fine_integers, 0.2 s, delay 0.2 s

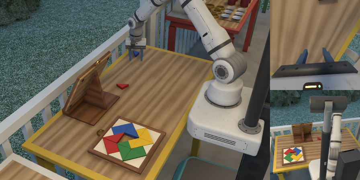R 587 -208 76, 0 1 -100, 94 35 0, 52. Base. Camera -35 1140 960, 34 -73 -60, -91 -42 -1
58700,-20753,7604,-17892,-25771,-62,5201,0,0,0

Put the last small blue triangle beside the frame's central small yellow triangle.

62066,-28915,7683,-15722,-27193,-8,5252,-4,0,0
